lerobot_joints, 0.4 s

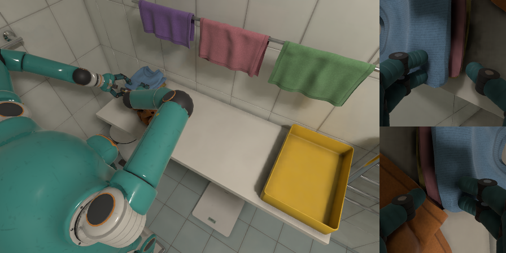R joints 110 14 -104 86 36 -43 119, 525 214 917, 61 49 -63, 71 3 71, 33, tips 0 -27 146, 12 24 147, -12 24 147. L joints 72 93 -83 123 -147 32 -97, 515 322 918, 71 -18 -68, -70 -4 -71, 39, tips 0 33 146, 12 -23 147, -12 -23 147. Torso joints 469. Base. Camera 37 -448 1667, 48 37 -79, 59 -81 -2
{"right_j1.pos": 110.0, "right_j2.pos": 14.1, "right_j3.pos": -103.6, "right_j4.pos": 86.1, "right_j5.pos": 36.1, "right_j6.pos": -42.9, "right_j7.pos": 119.1, "right_grip.pos": 26, "right_thumb_x.pos": 0.0, "right_thumb_y.pos": -26.7, "right_thumb_z.pos": 145.8, "right_index_x.pos": 11.5, "right_index_y.pos": 23.5, "right_index_z.pos": 146.6, "right_middle_x.pos": -11.5, "right_middle_y.pos": 23.6, "right_middle_z.pos": 146.6, "left_j1.pos": 72.4, "left_j2.pos": 93.5, "left_j3.pos": -83.5, "left_j4.pos": 123.2, "left_j5.pos": -146.9, "left_j6.pos": 31.8, "left_j7.pos": -97.3, "left_grip.pos": 31, "left_thumb_x.pos": 0.0, "left_thumb_y.pos": 33.0, "left_thumb_z.pos": 145.8, "left_index_x.pos": 11.5, "left_index_y.pos": -23.1, "left_index_z.pos": 146.7, "left_middle_x.pos": -11.5, "left_middle_y.pos": -23.4, "left_middle_z.pos": 146.7, "t1.pos": 469.5, "forward.pos": 0.0, "left.pos": 0.0, "turn_left.pos": 0.0}

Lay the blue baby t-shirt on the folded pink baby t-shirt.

{"right_j1.pos": 111.8, "right_j2.pos": 14.5, "right_j3.pos": -104.1, "right_j4.pos": 86.9, "right_j5.pos": 38.8, "right_j6.pos": -41.9, "right_j7.pos": 119.4, "right_grip.pos": 36, "right_thumb_x.pos": 0.0, "right_thumb_y.pos": -32.5, "right_thumb_z.pos": 145.8, "right_index_x.pos": 11.5, "right_index_y.pos": 31.4, "right_index_z.pos": 146.7, "right_middle_x.pos": -11.5, "right_middle_y.pos": 31.2, "right_middle_z.pos": 146.7, "left_j1.pos": 74.2, "left_j2.pos": 94.4, "left_j3.pos": -84.0, "left_j4.pos": 123.9, "left_j5.pos": -142.9, "left_j6.pos": 32.2, "left_j7.pos": -99.8, "left_grip.pos": 37, "left_thumb_x.pos": 0.0, "left_thumb_y.pos": 33.4, "left_thumb_z.pos": 145.7, "left_index_x.pos": 11.5, "left_index_y.pos": -31.8, "left_index_z.pos": 146.8, "left_middle_x.pos": -11.5, "left_middle_y.pos": -30.7, "left_middle_z.pos": 146.7, "t1.pos": 469.6, "forward.pos": 0.0, "left.pos": 0.2, "turn_left.pos": 0.0}
